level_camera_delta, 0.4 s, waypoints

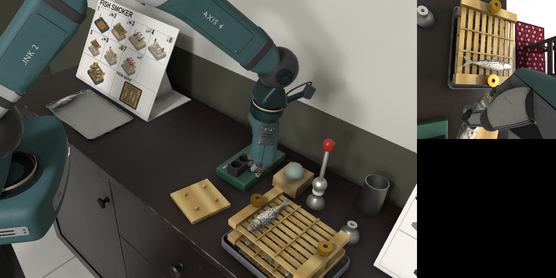R 107 581 710, -15 80 58, -5 57 -82, 0, tips 38 39 120, 21 42 63, 5 45 120. Base. Camera 1597, 0 60 80, 100 -1 0

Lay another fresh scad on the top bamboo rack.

R520500448495537502500t494502500i500500500m500497498 B500500500
